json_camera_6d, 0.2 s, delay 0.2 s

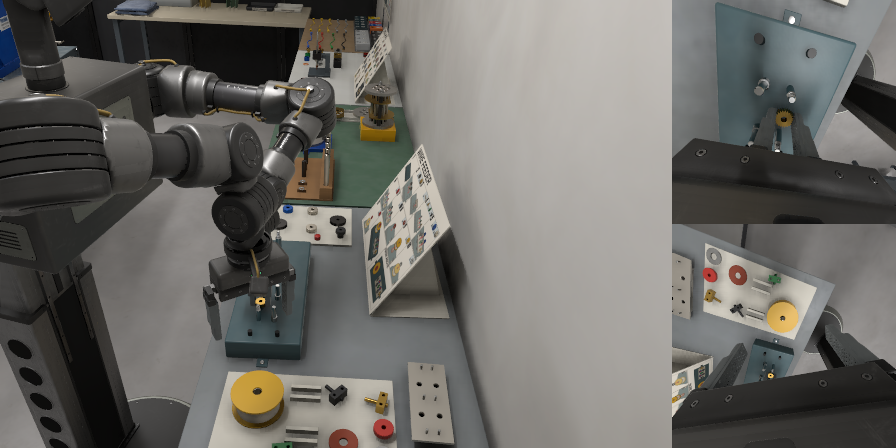R -133 151 829, -4 84 54, -86 25 -44, 110. L -169 169 1156, -4 84 55, -100 -4 -1, 22. Camera 1705, 4 -84 -54
{"right": {"position": [-0.133, 0.151, 0.829], "rotation": [0.506, 0.485, -0.714, -0.862, 0.245, -0.444], "gripper": 0.110}, "left": {"position": [-0.169, 0.169, 1.156], "rotation": [-0.014, 0.546, -0.837, -0.999, -0.040, -0.009], "gripper": 0.022}}

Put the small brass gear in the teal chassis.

{"right": {"position": [-0.133, 0.151, 0.829], "rotation": [0.506, 0.485, -0.714, -0.862, 0.245, -0.444], "gripper": 0.110}, "left": {"position": [-0.168, 0.171, 1.158], "rotation": [-0.014, 0.546, -0.837, -0.999, -0.040, -0.009], "gripper": 0.017}}
